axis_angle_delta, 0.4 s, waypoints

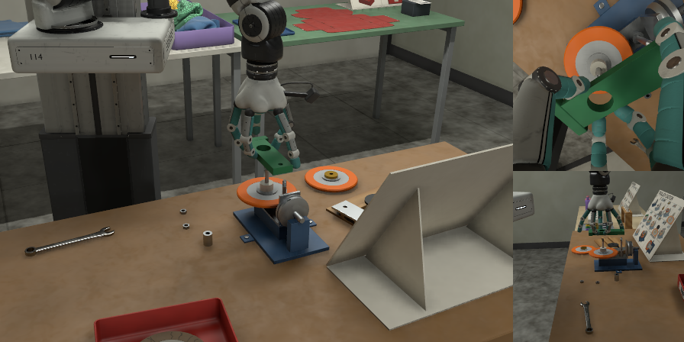R 330 425 162, 0 0 -100, 39 -92 0, 40, tips 0 -29 145, 90 -30 145, 15 23 145, -15 23 144, -88 -29 145. Camera 1439 381 664, -89 3 -45, 3 100 1

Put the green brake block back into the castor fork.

position: -0.1 0.8 -1.4; rotation: 0.99 0.03 0.16 0.3; gripper: 2.5; thumb: 0.0 2.5 -1.4; index: -0.1 0.2 0.0; middle: -0.3 -2.2 -1.0; ring: 0.5 -1.9 -0.9; little: 0.0 0.0 0.0
